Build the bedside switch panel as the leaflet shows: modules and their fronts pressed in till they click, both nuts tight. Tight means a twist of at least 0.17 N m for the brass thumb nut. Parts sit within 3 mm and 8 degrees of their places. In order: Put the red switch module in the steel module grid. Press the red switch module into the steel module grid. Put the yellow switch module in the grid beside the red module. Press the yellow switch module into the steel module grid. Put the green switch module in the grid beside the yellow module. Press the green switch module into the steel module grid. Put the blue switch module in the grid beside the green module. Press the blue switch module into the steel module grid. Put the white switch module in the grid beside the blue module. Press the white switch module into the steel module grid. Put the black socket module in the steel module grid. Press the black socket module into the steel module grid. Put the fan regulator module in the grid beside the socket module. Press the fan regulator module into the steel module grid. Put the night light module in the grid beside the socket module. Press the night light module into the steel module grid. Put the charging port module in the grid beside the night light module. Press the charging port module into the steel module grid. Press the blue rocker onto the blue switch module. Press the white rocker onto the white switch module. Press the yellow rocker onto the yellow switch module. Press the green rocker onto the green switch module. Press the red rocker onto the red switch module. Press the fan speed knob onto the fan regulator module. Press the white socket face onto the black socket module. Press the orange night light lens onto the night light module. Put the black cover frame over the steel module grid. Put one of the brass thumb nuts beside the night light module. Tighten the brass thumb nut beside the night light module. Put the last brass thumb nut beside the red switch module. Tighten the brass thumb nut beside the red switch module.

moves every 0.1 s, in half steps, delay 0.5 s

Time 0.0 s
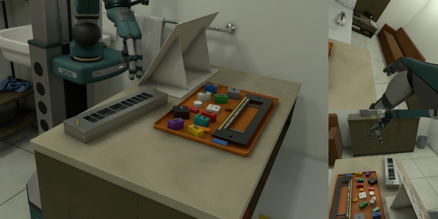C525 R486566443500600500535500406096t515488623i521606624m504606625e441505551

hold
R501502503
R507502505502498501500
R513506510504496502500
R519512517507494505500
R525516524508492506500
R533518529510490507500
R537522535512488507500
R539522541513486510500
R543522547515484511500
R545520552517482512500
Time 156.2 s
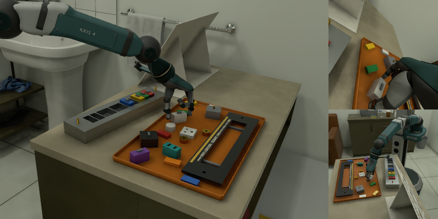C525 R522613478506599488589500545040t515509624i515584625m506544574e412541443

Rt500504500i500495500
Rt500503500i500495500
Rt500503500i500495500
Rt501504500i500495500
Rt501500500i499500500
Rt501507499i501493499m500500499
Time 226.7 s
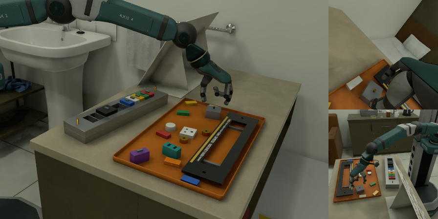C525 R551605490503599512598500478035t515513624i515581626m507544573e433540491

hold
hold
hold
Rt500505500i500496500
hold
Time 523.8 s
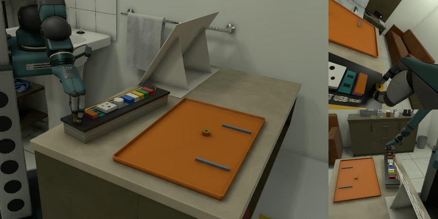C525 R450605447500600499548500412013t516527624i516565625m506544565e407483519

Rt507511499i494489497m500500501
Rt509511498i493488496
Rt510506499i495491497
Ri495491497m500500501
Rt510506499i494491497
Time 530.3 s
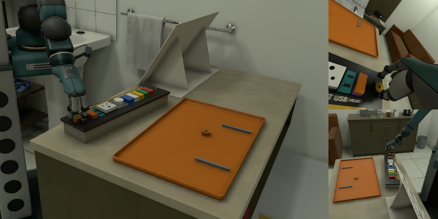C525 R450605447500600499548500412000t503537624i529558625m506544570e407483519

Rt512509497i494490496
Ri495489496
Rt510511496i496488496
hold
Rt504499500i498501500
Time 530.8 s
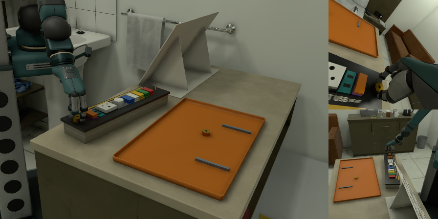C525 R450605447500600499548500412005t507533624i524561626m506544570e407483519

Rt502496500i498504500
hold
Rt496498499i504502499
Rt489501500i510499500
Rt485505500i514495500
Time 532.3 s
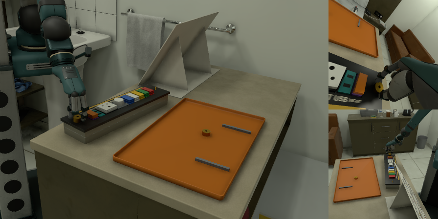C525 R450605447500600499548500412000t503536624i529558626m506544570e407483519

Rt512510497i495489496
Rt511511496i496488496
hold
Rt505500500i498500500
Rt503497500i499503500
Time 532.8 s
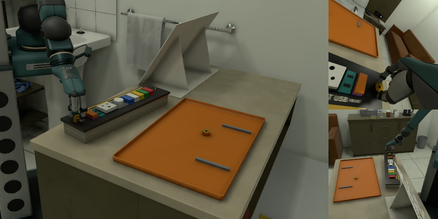C525 R450605447500600499548500412006t507532624i522562626m506544570e407483519

Rt502496500i499504500
Rt499497499i502503499
R500500500t492499500i508500500
Rt486504500i512497500
Rt486507500i513493500
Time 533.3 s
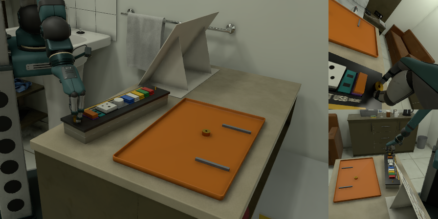C525 R450605447500600499548500412010t515529624i516564626m506544570e407483519

Rt492508500i507493500
Rt501509499i500491498
Rt507511499i494488497
Rt509511498i493487496
Rt510506500i494490497
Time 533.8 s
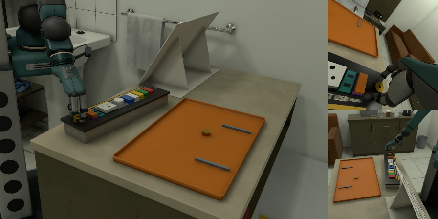C525 R450605447500600500548500412012t506528624i525565626m506544570e407483519

Rt510506499
Rt510506499i494490496
Rt511506498i494490496
Rt511507497i493490495
Rt512508497i494489496
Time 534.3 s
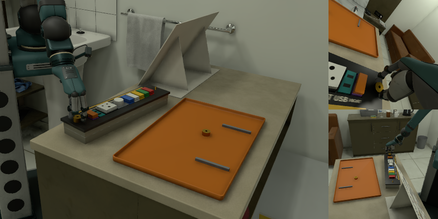C525 R450605447500600499548500412000t503537624i528559626m506544570e407483519

Rt511509497i494488496
Rt510510497
hold
Rt504497500i499501500
Rt503494500i499504500
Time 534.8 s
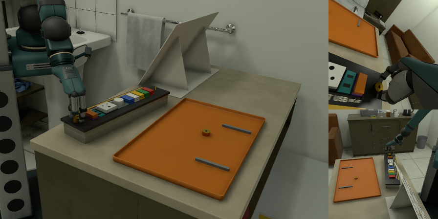C525 R450605447500600499548499412006t508533624i522562626m506544570e407483519

Rt502495500i501504500
Rt495498500i505502499
Rt488502500i511498500
Rt485506500i514494500
Rt489508500i510493500
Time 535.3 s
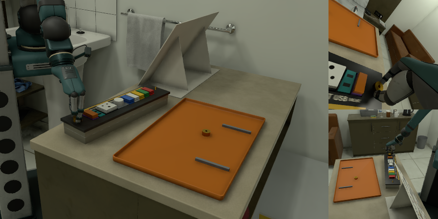C525 R450605447500600499548500412010t515529624i515564626m506544570e407483519

Rt498509500i503492499
Rt506511499i496489498
Rt509511498i493487496
Rt510506499i494490497
hold
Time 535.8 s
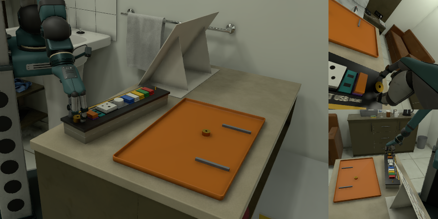C525 R450605447500600500548500412010t503529624i528563626m506544570e407483519

Rt510506499i494490496
Rt510507498i494490496
Rt510508497i493490495
Rt510509497i493490496
Rt510510497i494489496
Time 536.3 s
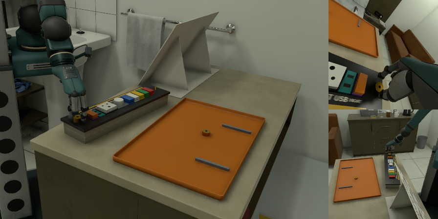C525 R450605447500600499548500412002t504535624i528559626m506544570e407483519

Rt510511496i496488496
hold
Rt503499499i498500499
Rt502496500i499503500
Rt501495500i499504500
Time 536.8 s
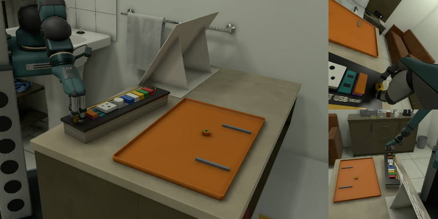C525 R450605447500600499548500412007t511531625i520563626m506544570e407483519

Rt497497500i503502500
Rt490500500i509500500
Rt485505500i513496500
Rt486507500i512493500
Rt494508499i506492499
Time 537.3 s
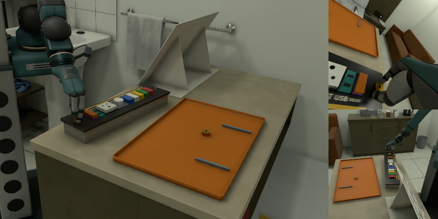C525 R450605447500600499548500412012t517528624i515566626m506544570e407483519

Rt503510499i499490498
Rt509512499i494488497
Rt510507500i493490497
hold
Rt509506499i494491497
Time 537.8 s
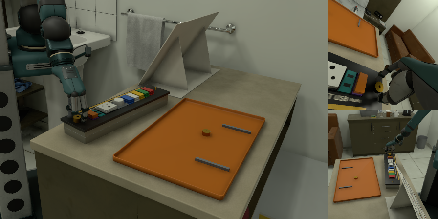C525 R450605447500600500548500412007t501531624i530562626m506544570e407483519

Rt510507498
Rt510507497i494491496
Rt511508497i494490496
Rt511509497i493490496
Rt511511497
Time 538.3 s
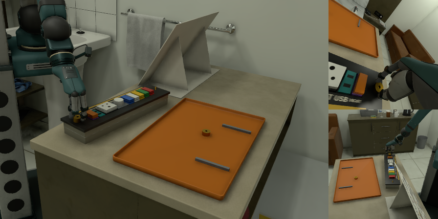C525 R450605447500600499548500412001t505535625i528559626m506544570e407483519

Rt509512496i497488496
Rt504500499i497500499
Rt503498499i498502499
Rt502496500i499504500
Rt499497500i501503500
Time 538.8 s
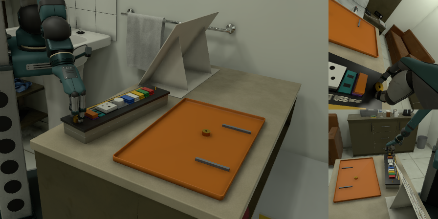C525 R450605447500600499548500412008t512531625i519563626m506544570e407483519

Rt493499500i507501500
Rt487503500i512497500
Rt485506500i513494500
Rt490507500i508493500
Rt499509500i501491499
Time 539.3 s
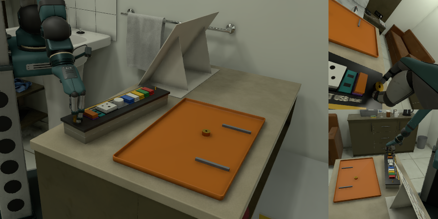C525 R450605447500600500548500412013t517527624i515566626m506544570e407483519

Rt507511499i496489497
Rt509512498i493488496
Rt509506499i494490497
Rt509506499i494491497
Rt510506498
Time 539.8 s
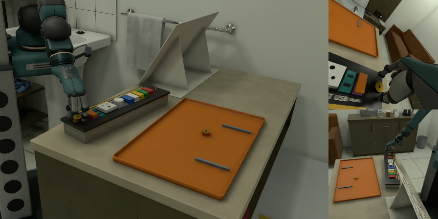C525 R450605447500600500548500412006t501532624i530561626m506544570e407483519

Rt511507498i494491496
Rt511508497i494490495
Rt512509497i494490496
Rt511510497i494489496
Rt511511496
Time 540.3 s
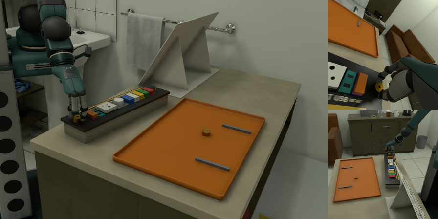C525 R450605447500600499548500412002t505535624i527560626m506544570e407483519

R500500500
Rt504499500i499501500
Rt502496500i499504500
Rt501496500
Rt496498500i504502500
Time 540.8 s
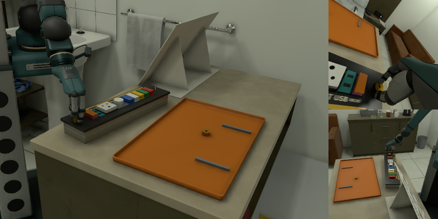C525 R450605447500600499548500412008t512530624i517563626m506544570e407483519

Rt489501500i510499500
Rt485505500i514495500
Rt488507500i512493500
Rt496509500i505492499
Rt504511499i497490498
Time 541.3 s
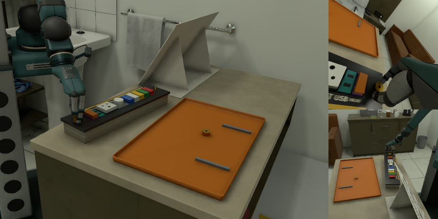C525 R450605447500600500548500412014t516526624i515566626m506544570e407483519

Rt509512498i493488496
Rt510507499i493490497
hold
Rt510506499i494491497
Rt510507498i494490496
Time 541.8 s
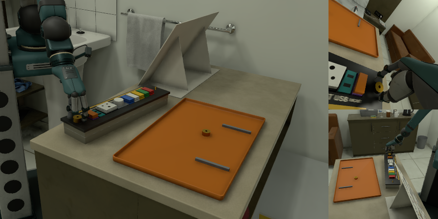C525 R450605447500600499548500412003t501534624i531559625m506544570e407483519

Rt511508497i494490495
Rt511509497i494490496
Rt510510497i494489496
Rt509511496i495488496
Rt508512496
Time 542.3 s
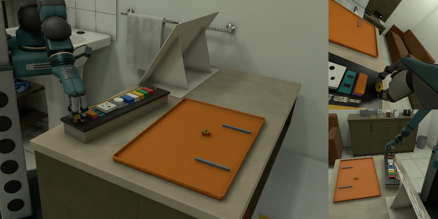C525 R450605447500600499548500412003t505535624i527560626m506544570e407483519

Rt503500499i498500499
Rt502497500i499503500
Rt501496500i499504500
Rt498497500i502503500
Rt491499500i508500500
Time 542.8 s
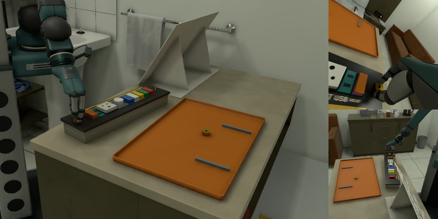C525 R450605447500600500548500412008t515530624i516563626m506544570e407483519

Rt486503500i513496500
Rt486507500i513493500
Rt492508499i507493499
Rt501510499i500491498
Rt508511499i495489497
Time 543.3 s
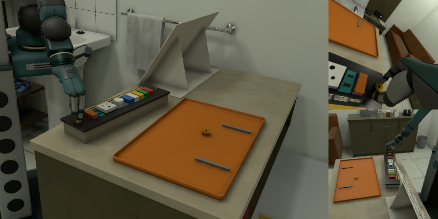C525 R450605447500600500548500412015t515526624i516567625m506544570e407483519

Rt509511499i493488497
Rt509506500i494491498
Rt509506499
Rt510506498i494491496
Rt511507498i494491496
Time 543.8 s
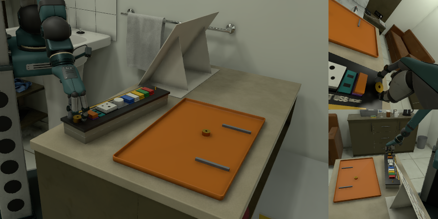C525 R450605447500600499548500412000t502536624i530558625m506544570e407483519

Rt511508497i493491495
Rt511509497i494490496
Rt511511496i495489496
Rt510512496
hold
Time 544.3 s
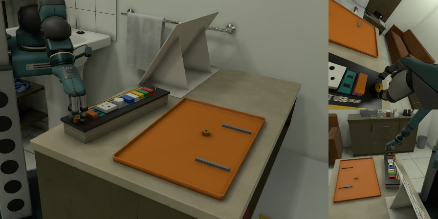C525 R450605447500600499548500412004t506534624i525560626m506544570e407483519

Rt503499500i498501500
Rt502496500i499504500
Rt501496500i500504500
R500500500t495498500i506502500
Rt488502500i511499500
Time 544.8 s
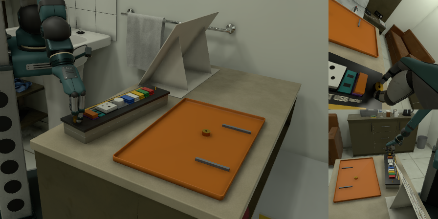C525 R450605447500600500548500412009t515530624i516563626m506544570e407483519

Rt485506500i514495500
Rt489508499i510493499
Rt497509499i502492499
Rt505511499i496489498
Rt509512499i493488497
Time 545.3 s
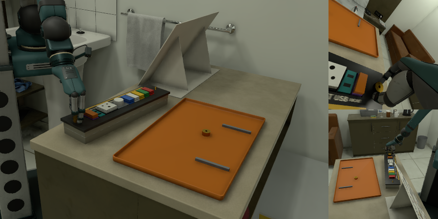C525 R450605447500600500548500412015t513526625i519567626m506544570e407483519

Rt510507499i494490497
Rt510506499
Rt510506498i495491496
Rt511507498i494491496
Rt511508498i493491496
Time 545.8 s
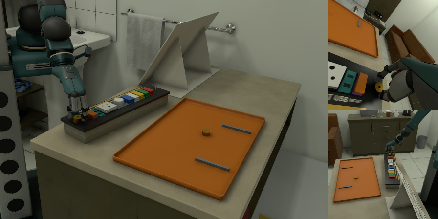C525 R450605447500600499548500412001t502536624i529558625m506544570e407483519

Rt512509497i494490496
Rt511510497i494489496
Rt511511496
Rt509512496
Rt504499500i499500500
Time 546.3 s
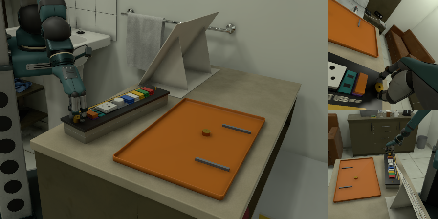C525 R450605447500600499548500412005t506533624i525561626m506544570e407483519

Rt503496500i499503500
Rt502496500i499504500
Rt498497499i503503499
Rt490500500i509500500
Rt485505500i513496500
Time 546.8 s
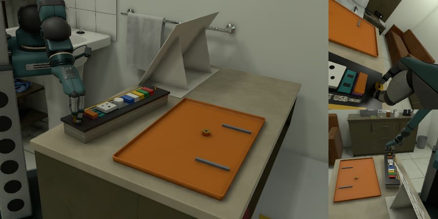C525 R450605447500600499548500412009t515530624i516563626m506544570e407483519

Rt486507500i512493500
Rt494508499i506492499
Rt503510499i499490498
Rt508512499i494488497
Rt510508500i493490497
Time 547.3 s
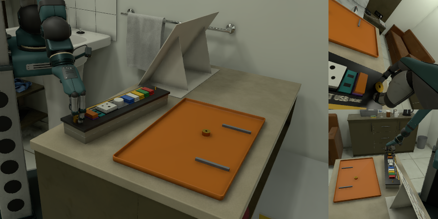C525 R450605447500600500548500412015t510526624i522567626m506544570e407483519

hold
Rt510506499
Rt510507498i494490496
Rt511507497i494490496
Rt511508497i493490496
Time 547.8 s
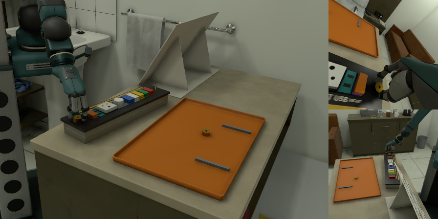C525 R450605447500600499548500412000t503536624i529559625m506544570e407483519

Rt511510497i494489496
Rt510511497i495488496
Rt508512496
Rt503500499i497499499
Rt502497499i498502499
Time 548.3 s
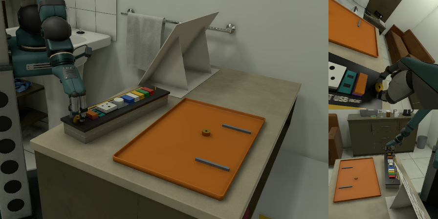C525 R450605447500600499548500412006t508532624i524562626m506544570e407483519

Rt502496500i499504500
Rt499497500i501503500
Rt493499500i507501500
Rt487503500i512497500
Rt485506500i513494500
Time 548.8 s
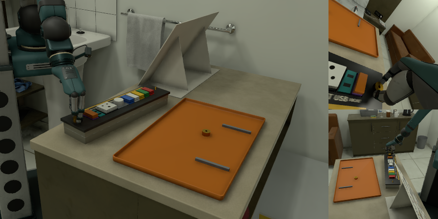C525 R450605447500600499548500412010t516529624i515564626m506544570e407483519

Rt491507500i509493500
Rt499509500i501491499
Rt506511499i495489497
Rt509512498i493488496
Rt509506499i494491497
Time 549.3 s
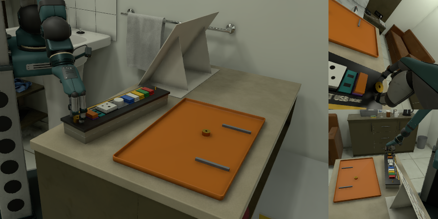C525 R450605447500600500548500412012t507528624i525565626m506544570e407483519

Rt510505499
Ri495491497
Rt510507498i494491496
Rt511508497i494491496
Rt511509497i494490496
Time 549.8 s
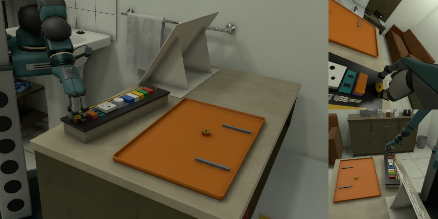C525 R450605447500600500548500412000t503537624i528559625m506544570e407483519

Rt511510496i495489496
Ri496488496
Rt508512496
Rt503499500i498501500
Rt502496500i499504500
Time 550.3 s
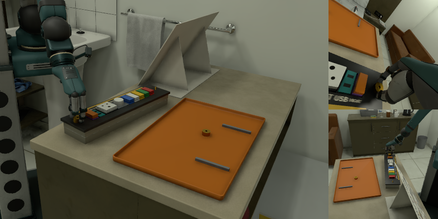C525 R450605447500600499548500412006t509532624i522562626m506544570e407483519

R500500500i500504500
Rt495498500i504502500
Rt489501500i510499500
Rt485505500i514495500
Rt488507500i512494500
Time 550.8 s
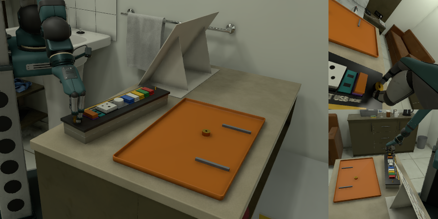C525 R450605447500600499548500412011t516529624i515564626m506544570e407483519

Rt495508499i504492499
Rt504511499i497490498
Rt509512498i493488496
Rt510507499i494490497
Ri495491497
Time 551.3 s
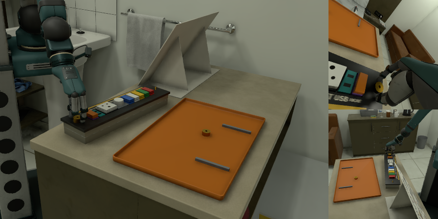C525 R450605447500600500548500412011t504529625i528564626m506544570e407483519

Rt510506499i495491497
Rt510507498i494491496
Rt511507498i493491496
Rt512509497i494490496
Rt512510497i494490496
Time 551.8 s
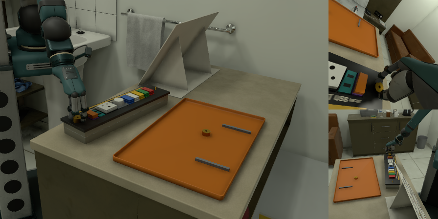C525 R450605447500600499548500412001t504536624i528559626m506544570e407483519

Rt511511497i495489496
Rt510512496
Rt505500500i498500500
Rt503497500i499503500
Rt502496500i500504500
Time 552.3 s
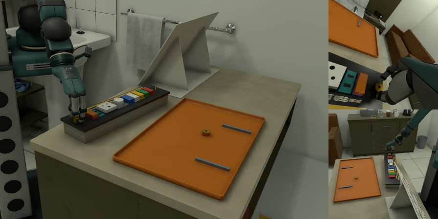C525 R450605447500600499548500412007t509531624i521562626m506544570e407483519

Rt499497499i502503499
Rt492500499i508500499
Rt486504500i513496500
Rt485507500i513494500
Rt492508500i507493500
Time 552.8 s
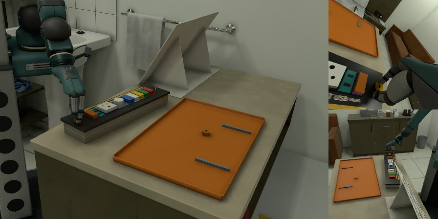C525 R450605447500600500548500412012t516528625i515565626m506544570e407483519

Rt501509500i500491499
Rt508511499i495489498
Rt509511498i493488496
Rt510506499i494490497
hold
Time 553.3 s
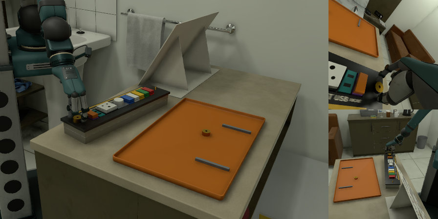C525 R450605447500600500548500412010t503529624i528563625m506544570e407483519

Rt510506499i494491496
Rt511507498
Ri494490496
Rt511508497i495490496
Ri495489496
